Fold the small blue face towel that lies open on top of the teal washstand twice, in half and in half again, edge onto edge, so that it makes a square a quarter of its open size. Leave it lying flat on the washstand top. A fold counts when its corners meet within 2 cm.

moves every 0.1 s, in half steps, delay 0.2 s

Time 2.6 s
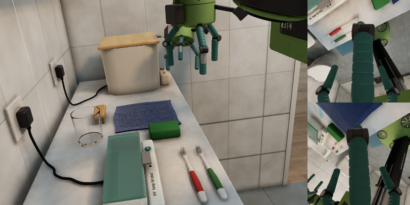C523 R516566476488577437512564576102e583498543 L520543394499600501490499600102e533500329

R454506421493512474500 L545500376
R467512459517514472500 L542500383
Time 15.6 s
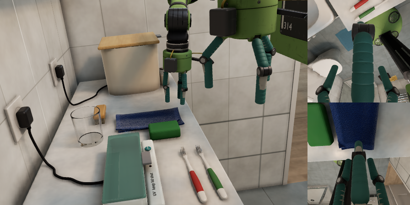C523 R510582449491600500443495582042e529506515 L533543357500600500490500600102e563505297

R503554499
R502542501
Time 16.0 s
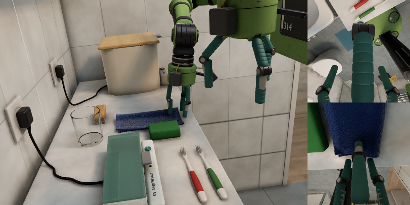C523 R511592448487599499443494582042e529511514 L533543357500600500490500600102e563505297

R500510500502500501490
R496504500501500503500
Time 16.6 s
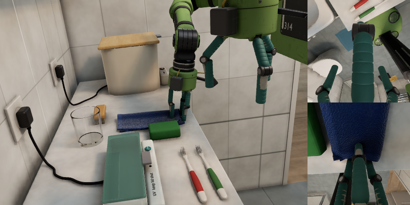C523 R511595448485599499443492582029e528514513 L533543357500600500490500600102e563505297

R483506500499500525490
R489506500499500519493
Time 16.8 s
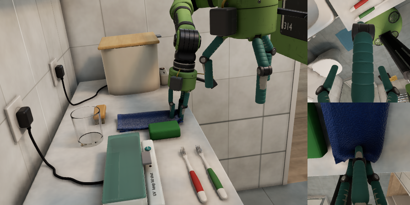C523 R510595448481598498443490582019e528514514 L533543357500600500490500600102e563505297

R489506500497500512494
R493506502499500504495
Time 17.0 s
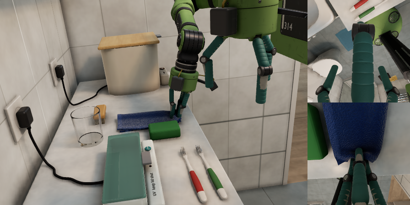C523 R509595448474596498444487582010e529515514 L533543357500600500490500600102e563505297

R493504502
R493494502
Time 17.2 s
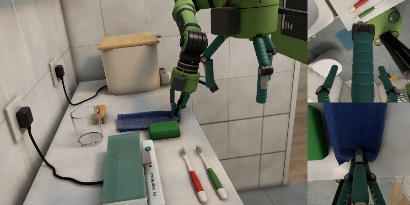C523 R508595448471596497444486582009e529515514 L533543357500600500490500600102e563505297

R491482501
R487464499501500498500e499472502
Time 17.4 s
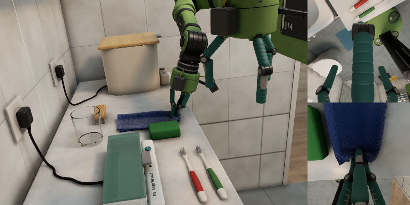C523 R508595448471596497444486582008e529515515 L533543357500600500490500600102e563505297

R486450499501500496500e500462500
R477442497500500494500
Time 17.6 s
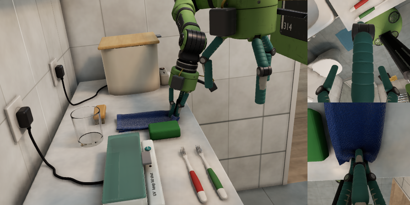C523 R507594448471596497444486582008e529515515 L533543357500600500490500600102e563505297

R473444498501500492500
R465448497500500489500
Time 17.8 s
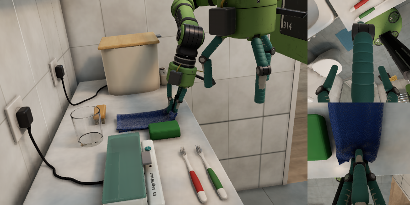C523 R506590448472596497444486582008e529512515 L533543357500600500490500600102e563505297

R465456497502500490500
R473470498501500492500
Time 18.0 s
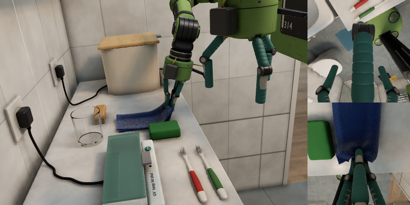C523 R504585448474597498444487582008e529509515 L533543357500600500490500600102e563505297

hold
hold
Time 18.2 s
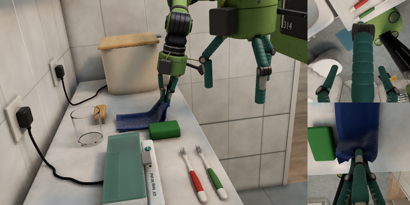C523 R501581447477597498444489582008e529507514 L533543357500600500490500600102e563505297

hold
hold
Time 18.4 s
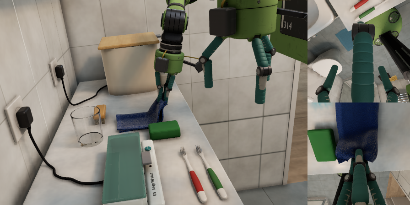C523 R500580447479598498443489582008e529506514 L533543357500600500490500600102e563505297

R484494498500500496500
R465488497500500489500
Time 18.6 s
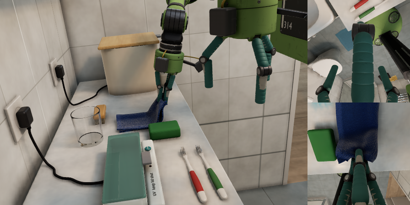C523 R500580447479598498443489582008e529506514 L533543357500600500490500600102e563505297

R439484495500500483500
R423490493503500477500
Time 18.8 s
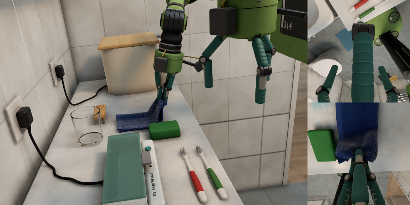C523 R499580447480598498443490582008e529506514 L533543357500600500490500600102e563505297

R415504492503500475500
R415520492503500475500
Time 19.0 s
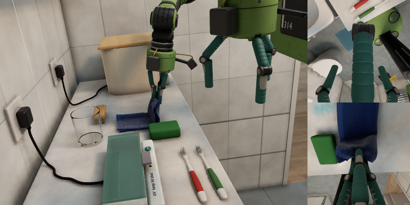C523 R494578447485599498443492582008e527505512 L533543357500600500490500600102e563505297

R423534493501500481500e468520440
R433542495501500487500
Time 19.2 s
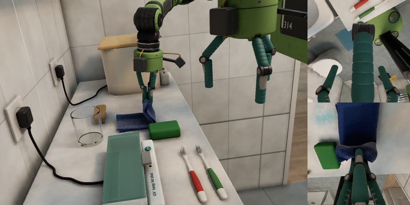C523 R487579446492600499443496582008e525505508 L533543357500600500490500600102e563505297

R451542498500500494500
R467538498
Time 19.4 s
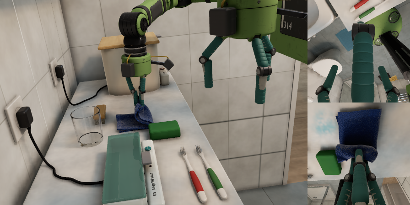C523 R481582446498600500442499582008e522507503 L533543357500600500490500600102e563505297

R481532499
R487524499
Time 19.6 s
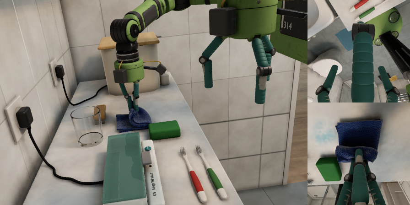C523 R477585446500600500442500582008e520509499 L533543357500600500490500600102e563505297

R494516500
R498508499500500500530
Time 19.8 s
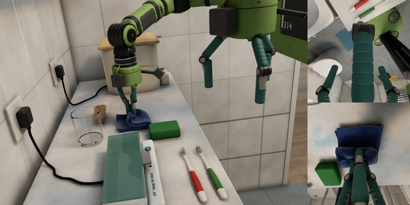C523 R475588445500600500442500582008e519511497 L533543357500600500490500600102e563505297

hold
hold
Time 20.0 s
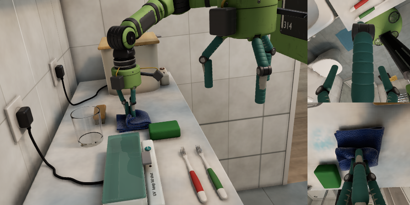C523 R474589445499600500442500582009e519512496 L533543357500600500490500600102e563505297

hold
R500498500
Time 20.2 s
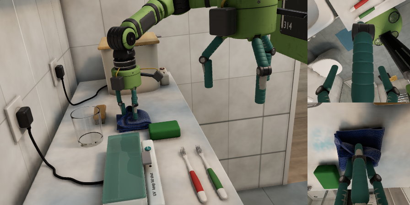C523 R474589445500600500442500582038e519512496 L533543357500600500490500600102e563505297

R500488500
R500472500
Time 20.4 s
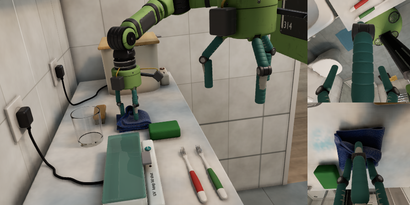C523 R475589445500600500442500582038e519512496 L533543357500600500490500600102e563505297

R499454502
R496442505500504500500
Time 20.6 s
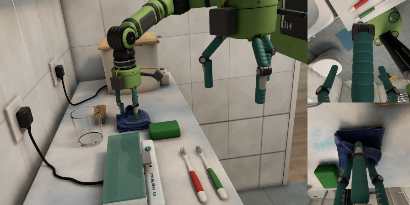C523 R474588445500600500442500582038e519512496 L533543357500600500490500600102e563505297

R479450520500514500500
R461466538501526498492
